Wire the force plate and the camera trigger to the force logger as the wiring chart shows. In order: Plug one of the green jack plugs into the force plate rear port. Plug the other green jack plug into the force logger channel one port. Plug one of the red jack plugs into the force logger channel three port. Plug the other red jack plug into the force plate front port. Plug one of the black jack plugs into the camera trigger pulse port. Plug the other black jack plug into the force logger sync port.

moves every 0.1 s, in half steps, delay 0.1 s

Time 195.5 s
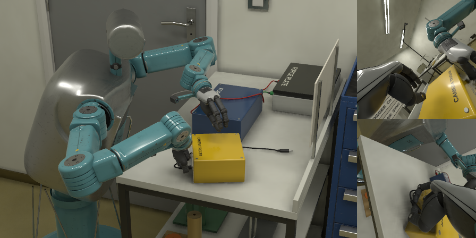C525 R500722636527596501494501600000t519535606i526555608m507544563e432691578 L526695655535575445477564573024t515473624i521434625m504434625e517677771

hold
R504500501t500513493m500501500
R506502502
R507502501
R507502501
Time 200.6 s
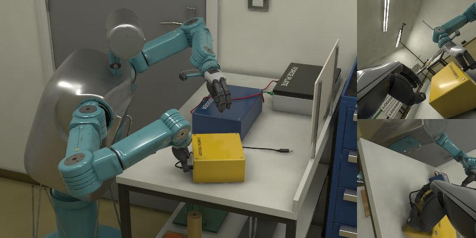C525 R500720637527596501493501600011t518528606i521564608m506544567e432690579 L529690679523580445479559578024t515473624i521434625m504434625e510665796

R501436506500502503500i498500500m500500505 L515494567504506508500e462474549
R508438509500504503500 L514494565504506508500e483522553
R523444513500508503500 L510504567504508508500
R537452517500512503500 L511512568504510508500
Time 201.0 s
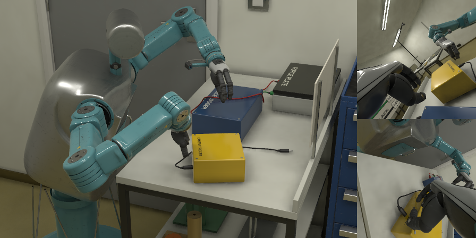C525 R500707638527596501494501600012t517528607i518566608m506543574e437687579 L532688693517582446479557580024t515473624i521434625m504434625e503661808

R531468512500510503500 L508510548
R513486506 L502502520502504501500
L499500502
hold
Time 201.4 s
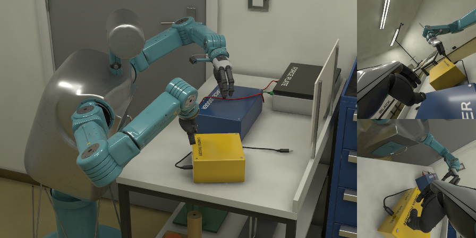C525 R505700640525597499501500600012t517528607i517566608m506543574e445684581 L533690703511584446481555582024t515473624i521434625m504434625e502671816

hold
hold
R527492511502504501500 L504504527502502504500
R552484524500508503500 L511508556505506507500
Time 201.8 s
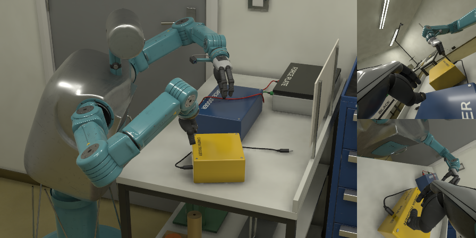C525 R505700640525597499500500600012t517528607i517566608m506543574e445684581 L533690703511584447481554582024t515473624i521434625m504434625e503672816

R567486531500508503500 L517514571504508508500
R567492529499506502500 L514514568504508508500e481532533
R564498526500506500500 L510510554502506507500
R564500529500504500500 L508506540502504504500
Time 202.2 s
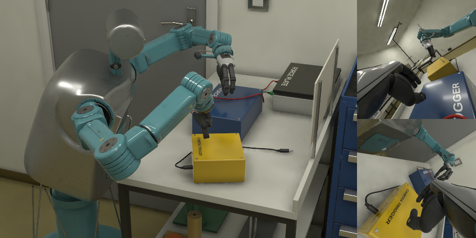C525 R517697645523597499505500600012t517528607i517566608m506543574e457682585 L536692715504586449482551584024t515473624i521434625m504434625e499679823

R567500529 L504504521
R568500527500502500500e552486534
R565502527
R565502527
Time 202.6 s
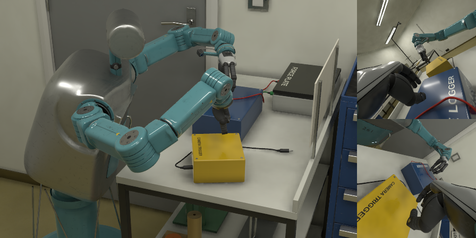C525 R533697652522598498508500600012t517528607i517566608m506543574e472679594 L536693721502586449483550585024t515473624i521434625m504434625e498681825

R564506529
R561506529
R561508529
R561510529
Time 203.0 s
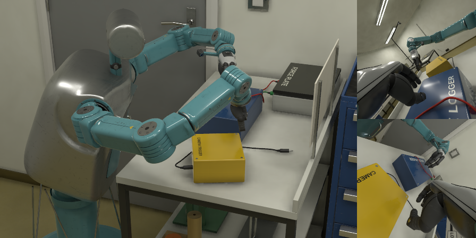C525 R545698657522598498508500600012t517528607i517566608m506543574e480678601 L536693721502586449483550585024t515473624i521434625m504434625e498681825

R563512530
R563514528e537494553
R563518528
R562520525
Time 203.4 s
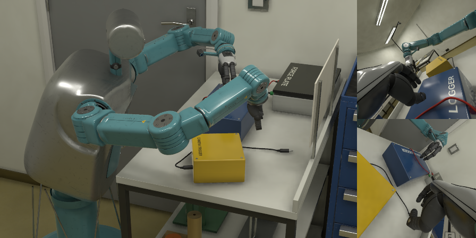C525 R558701663522598498508500600012t517528607i517566608m506543574e489678612 L536693721502586449483550585024t515473624i521434625m504434625e498681825

R561528524
R558534524
R546544522
R536554519
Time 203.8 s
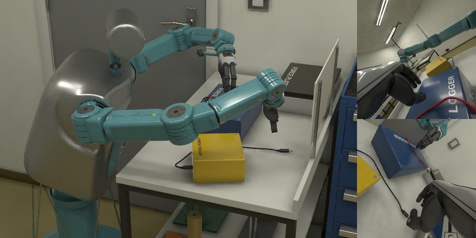C525 R572707669522598498508500600012t517528607i517566608m506543574e498680629 L536693721502586449483550585024t515473624i521434625m504434625e498681825

R528562513
R521562509
R515552504
R509538502
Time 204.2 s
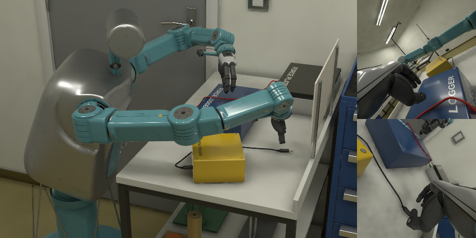C525 R577719671522598498508500600012t517528607i517566608m506543574e500684633 L536693721502586449483550585024t515473624i521434625m504434625e498681825

R504520501
hold
hold
hold
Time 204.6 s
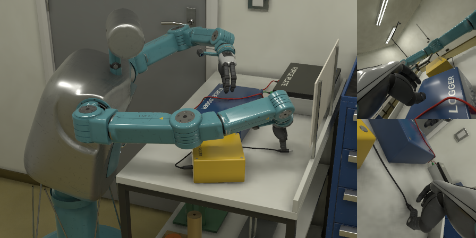C525 R578724672522597498508500600012t517528607i517566608m506543574e501687634 L536693721502586449483550585024t515473624i521434625m504434625e498681825

hold
R501504498
R501508498
R501514498
R501516498
R501518496
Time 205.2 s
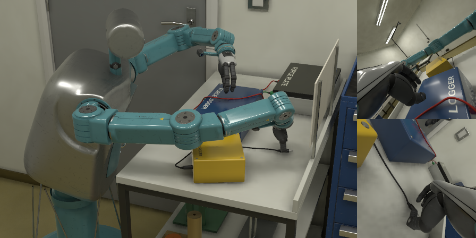C525 R578725671522597498508500600012t517528607i517566608m506543574e501688634 L536693721502586449483550585024t515473624i521434625m504434625e498681825

R501518496
R501516498
R502512501
hold
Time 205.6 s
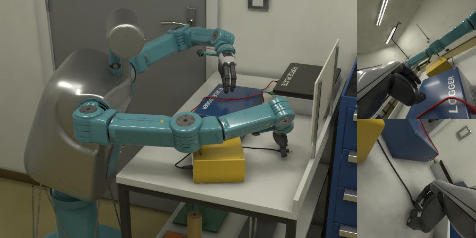C525 R578729671522597498508500600012t517528607i517566608m506543574e501690633 L536693721502586449483550585024t515473624i521434625m504434625e498681825

hold
Ri500501501
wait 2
R501504498t500505500i500496501
hold
Ri500496501
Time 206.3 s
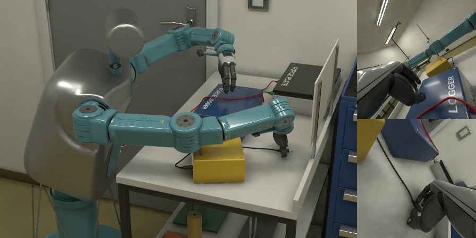C525 R578729671522597498508500600008t517530607i518563607m506543574e501690634 L536693721502586449483550585024t515473624i521434625m504434625e498681825

R500506497t500502500i500496501
Rt500502500i500496501
Rt500502500i500495501
Rt501503500i501495501
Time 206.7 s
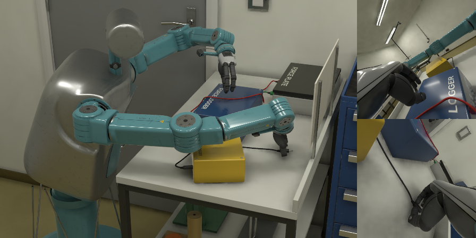C525 R578729671523597498508500600002t517534607i518558608m506543574e501690634 L536693721502586449483550585024t515473624i521434625m504434625e498681825

Rt501500499i500499500
Rt501502497i501498498m500500497
R500506497t501504497i501496497
R501500498t501507496i501494497m500500497
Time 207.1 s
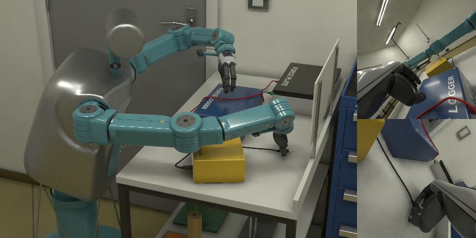C525 R578729671522597498508500600001t518534606i519557607m506543572e501690634 L536693721502586449483550585024t515473624i521434625m504434625e498681825

R500494500m500500497
R500488500t500506498i501494498m500500497e498486496
R500482500t500503500i501496499m500500497
R500480497t500502500m500500497
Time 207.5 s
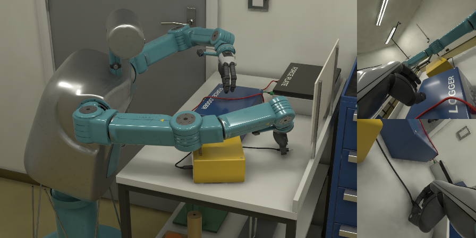C525 R578728671522597498508500600000t518535605i519557607m507543569e501689634 L536693721502586449483550585024t515473624i521434625m504434625e498681825

R500478500t500503499i500497498m500500497
R500478500m500500497
R502484501m500501498
hold
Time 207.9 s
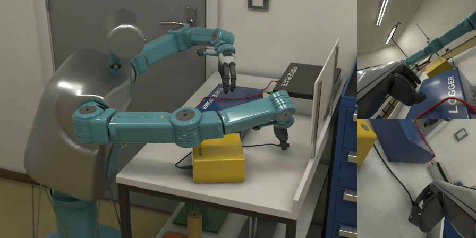C525 R578723671522597498508500600001t518534606i519557607m507543565e501686634 L536693721502586449483550585024t515473624i521434625m504434625e498681825

hold
hold
R497490500
R493478502500502500500
R490464502500504500500
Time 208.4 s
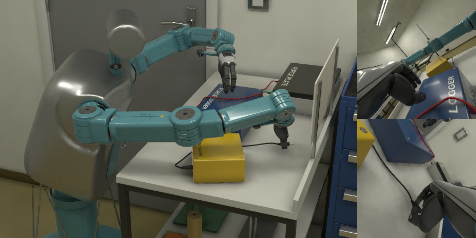C525 R578722671522597498508500600001t518534606i519557607m507544564e501685635 L536693721502586449483550585024t515473624i521434625m504434625e498681825

R487456503
R483452502500504500500
R479452504
R476454504502504501500
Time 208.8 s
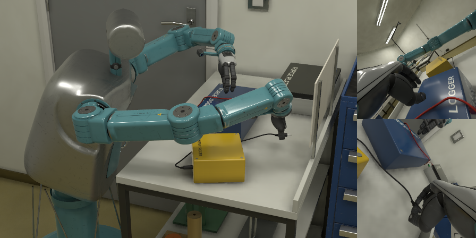C525 R576714671522597497510500599001t518534606i519557607m507544564e499682631 L536693721502586449483550585024t515473624i521434625m504434625e498681825

R472460506502504501500
R466466503500504500500
R459470506500504500500e479482460
R455476507i501496498m500501499
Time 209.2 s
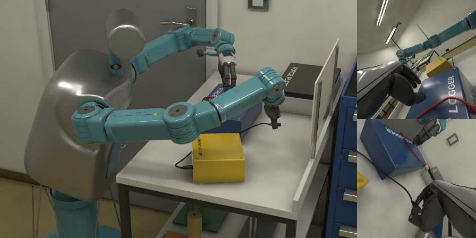C525 R570705672522597497513500599001t518534606i519557607m507544564e497678625 L536693721502586449483550585024t515473624i521434625m504434625e498681825

R450482508502504501500t500504498i501495497
R450490508t500505498
R450492508502504501500t500506497i501494496
R450496508t500507497i501493496
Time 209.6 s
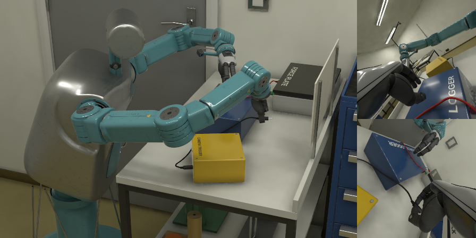C525 R560701674522597497516500599002t518534606i519557607m507545563e491676616 L536693721502586449483550585024t515473624i521434625m504434625e498681825

R450498508500502503500t501508497i502492496
R451500506500502503500e477492471
R451498506500504503500
R451498506
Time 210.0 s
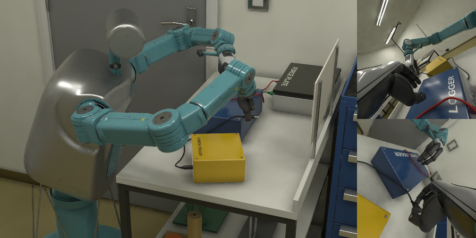C525 R549701676521598496518500598001t518535606i520556608m507545563e487676609 L536693721502586449483550585024t515473624i521434625m504434625e498681825

R450502508502502501500
R450502508502504501500
R447500508
R448500510499502502500
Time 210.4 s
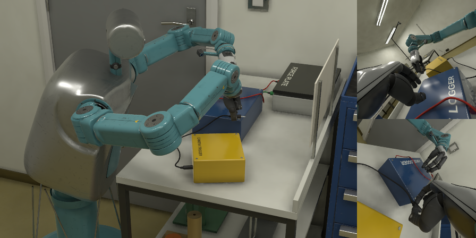C525 R539701677521598496521499598001t518535606i520556608m507545563e482675604 L536693721502586449483550585024t515473624i521434625m504434625e498681825

R450500508500502503500e481490485
R451502509500504503500
R452502508
R450502508500502503500
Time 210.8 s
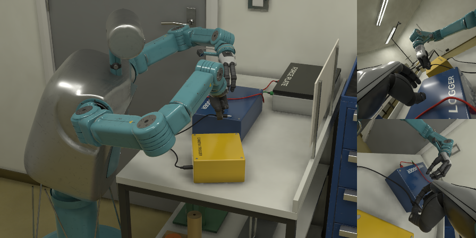C525 R527701679520598495524500597001t518535606i520556608m507545563e477674600 L536693721502586449483550585024t515473624i521434625m504434625e498681825

R451502506500502503500
R450502508500504503500
R451502509
R450502508502502501500e480488489
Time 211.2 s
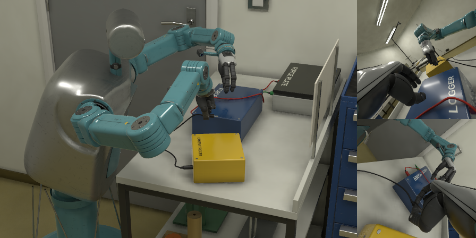C525 R518701681518598495525500597001t518535606i520556608m507545563e475673598 L536693721502586449483550585024t515473624i521434625m504434625e498681825

R450502508500502503500
R450502508500504503500
R451506512500504503500
R453508513502504504500
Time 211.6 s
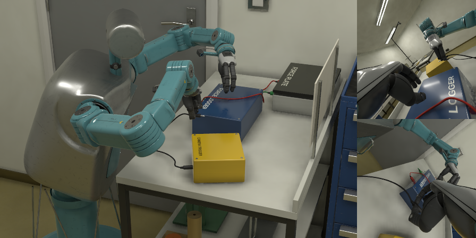C525 R506702683517598495528500596001t518535606i520556608m507545563e471671595 L536693721502586449483550585024t515473624i521434625m504434625e498681825

R455512515
R456516516502504501500
R459522518502504501500t501506498
R468528523500504503500t501507497i500492495
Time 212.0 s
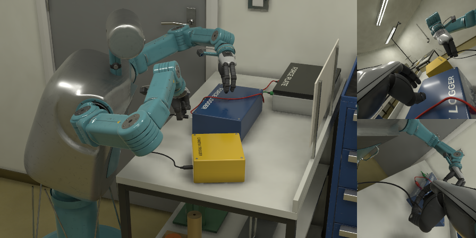C525 R496705686516599495531500595001t518535606i520556608m507545563e470670595 L536693721502586449483550585024t515473624i521434625m504434625e498681825

R477534528500504503500i500491495
R489538530500504500500t501505498i500494496m500500499e524490522
R498538532500504500500t501502499i501496497
R503536534500504500500t501503499
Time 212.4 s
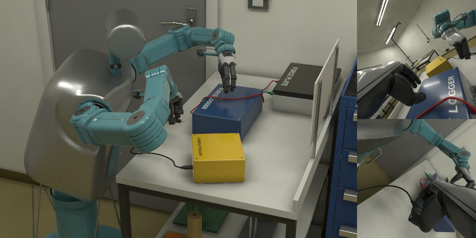C525 R492711691515599495533500594001t518535606i519556608m507545563e473669598 L536693721502586449483550585024t515473624i521434625m504434625e498681825

R505534538m500500501
R506528541500502497500i501496498
R509524543498504496500
R509518546
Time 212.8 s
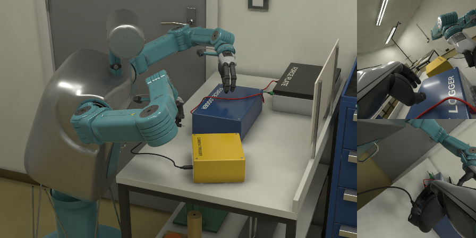C525 R493718699515599494535500594002t518534607i519556607m507545563e481669606 L536693721502586449483550585024t515473624i521434625m504434625e498681825

R511514547500502497500
R512512549499502494500
R513512544499504494500
R513508534
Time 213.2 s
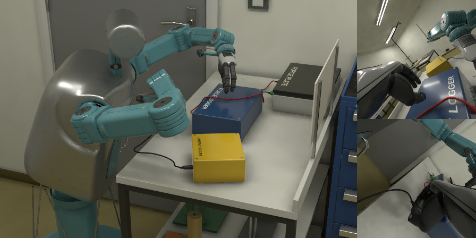C525 R496721708517598493537500593002t518534607i519556607m507545563e489668617 L536693721502586449483550585024t515473624i521434625m504434625e498681825

R515504520
R509502508
hold
R500500500500500497500
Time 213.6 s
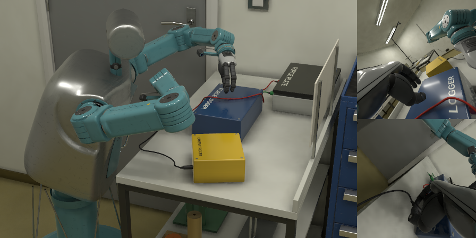C525 R498723713518598492539500592002t518534607i519556607m507545563e492668622 L536693721502586449483550585024t515473624i521434625m504434625e498681825

hold
hold
R504500498502500501500
R510500498500500503500
